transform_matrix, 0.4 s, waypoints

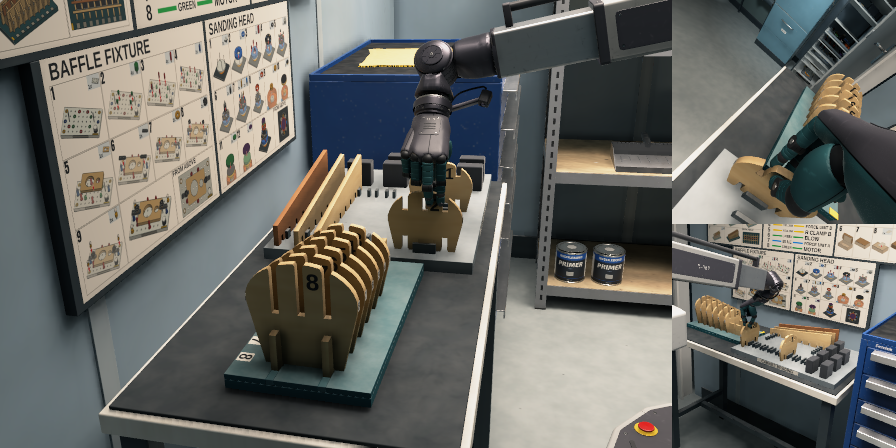R 647 60 122, 0 0 -100, 10 100 0, 4, tips 15 37 121, 24 56 121, 5 56 122, -8 30 73, -16 31 64. Base. Camera 625 1204 518, 16 -92 -36, -99 -15 -4
matrix: -0.995 0.099 -0.003 0.647 0.099 0.995 0.001 0.060 0.003 0.001 -1.000 0.122; gripper: 0.004; thumb: 0.015 0.037 0.121; index: 0.024 0.056 0.121; middle: 0.005 0.056 0.122; ring: -0.008 0.030 0.073; little: -0.016 0.031 0.064
base: 0.000 0.000 0.000

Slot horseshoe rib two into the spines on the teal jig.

matrix: -0.994 0.108 0.002 0.647 0.108 0.994 -0.005 0.060 -0.002 -0.005 -1.000 0.152; gripper: 0.000; thumb: 0.018 0.056 0.113; index: 0.022 0.047 0.118; middle: 0.005 0.047 0.118; ring: -0.008 0.028 0.067; little: -0.016 0.030 0.059
